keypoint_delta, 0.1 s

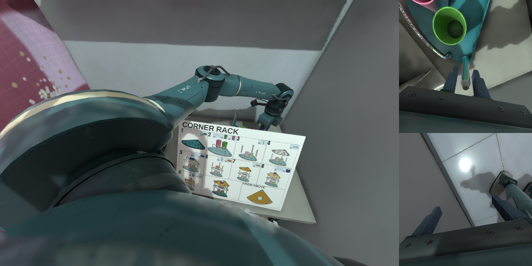R 236 939 -374, 3 100 -1, -94 3 34, 110. L 306 468 457, 0 100 0, 79 0 61, 30. Base. Head 52 46. Camera 1382, 0 72 70, 100 0 0

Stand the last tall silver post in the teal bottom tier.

R500500500 L500500500505500504496500497 B500500500
